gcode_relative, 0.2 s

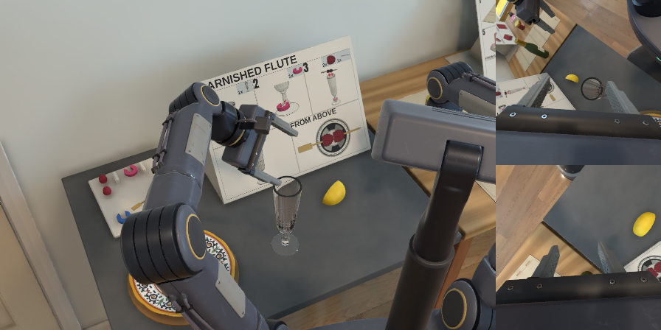R 423 -244 179, -1 0 -100, 44 90 -1, 62. L 386 88 306, 7 -70 -71, -72 46 -52, 90. Base. Camera -421 273 1150, 68 -10 -72, -17 -99 -2

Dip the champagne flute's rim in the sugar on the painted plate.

T1 G91 G1 X24.8 Y43.6 Z-22.9 A0.0 B0.0 C-6.3 S62.4
T2 G91 G1 X0.6 Y20.9 Z-32.5 A-10.8 B7.9 C6.2 S90.0
